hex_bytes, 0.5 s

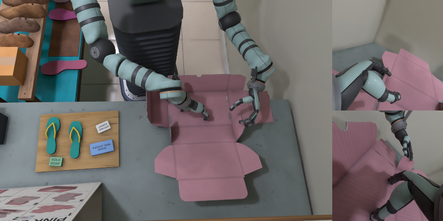R 145 967 337, 1 100 -4, 96 -2 -26, 81, tips 13 -8 103, 18 89 104, 3 89 105. L 297 899 308, -81 34 -48, -55 -16 82, 52, tips 13 -8 105, 20 -64 105, 2 -82 105. Base. Camera 981, 3 94 34, 100 -4 0

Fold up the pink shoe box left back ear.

7F87F980480080080000080080080080080080080A8117FB79984CB0E80080080075C8008008007EE7E580C8048627E9800800800
